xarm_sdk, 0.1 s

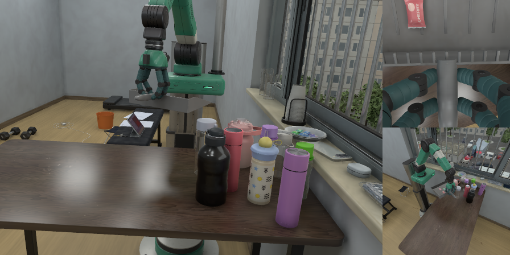R 554 -101 1072, 4 -2 -100, 42 91 0, 15, tips 19 -14 146, 18 17 146, -18 17 146, -18 -14 145. Camera 1583 42 1267, -96 -1 -28, -2 100 5
arm.set_servo_cartesian([554.3, -101.3, 1071.8, -179.9, 2.8, 155.0])
arm.set_gripper_position(101)
arm.move_thumb(18.6, -14.2, 145.8)
arm.move_index(18.4, 16.8, 146.2)
arm.move_middle(-18.4, 16.6, 145.6)
arm.move_ring(-18.4, -14.3, 145.3)

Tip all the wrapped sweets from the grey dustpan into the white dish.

arm.set_servo_cartesian([551.0, -51.9, 1099.8, -180.1, 3.5, 146.0])
arm.set_gripper_position(0)
arm.move_thumb(18.6, 17.1, 126.7)
arm.move_index(18.4, -27.1, 116.8)
arm.move_middle(-18.4, -26.3, 117.8)
arm.move_ring(-18.4, 25.7, 119.3)
